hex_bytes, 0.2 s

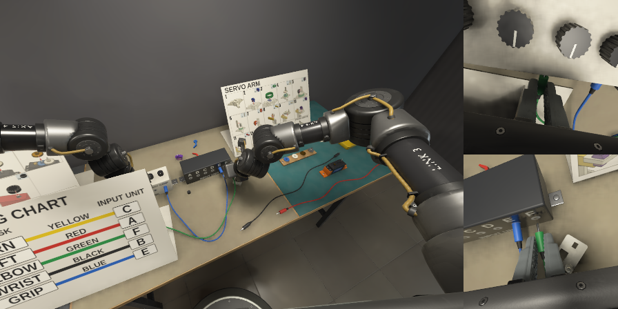R -4 586 444, -32 82 48, 91 12 40, 11. L -298 586 313, 16 98 -8, 90 -12 41, 11. Base. Camera 630, 0 74 67, 100 0 0

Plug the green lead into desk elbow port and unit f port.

8127F8805800800800FFF81C8027F3800800800FFF800800800
